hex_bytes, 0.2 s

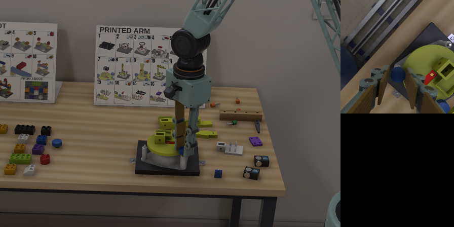R 76 910 1465, 0 100 0, -57 0 82, 34. Base. Camera 1813, 2 48 88, 100 -4 0

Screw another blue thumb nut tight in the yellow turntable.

75581D801800800800CE7800800800
